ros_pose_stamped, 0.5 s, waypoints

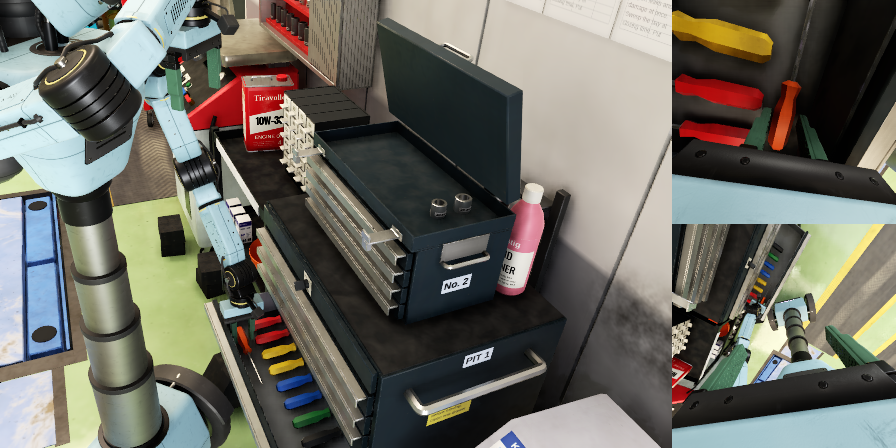R 291 20 1439, 0 0 -100, 0 -100 0, 110. L 249 215 643, 5 -10 -99, -70 -71 3, 36. Camera 847 -816 1825, -26 79 -56, 93 35 6
right_pose: {position: {x: 0.2914, y: 0.0203, z: 1.4393}, orientation: {x: -1.000, y: 0.000, z: 0.000, w: 0.000}}
right_gripper: {position: 0.1100}
left_pose: {position: {x: 0.2491, y: 0.2151, z: 0.6432}, orientation: {x: 0.924, y: -0.378, z: 0.042, w: 0.035}}
left_gripper: {position: 0.0362}

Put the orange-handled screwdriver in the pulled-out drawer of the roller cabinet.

right_pose: {position: {x: 0.2913, y: 0.0205, z: 1.4393}, orientation: {x: -1.000, y: 0.000, z: 0.000, w: 0.000}}
left_pose: {position: {x: 0.2455, y: 0.2138, z: 0.7246}, orientation: {x: 0.924, y: -0.380, z: 0.051, w: 0.014}}
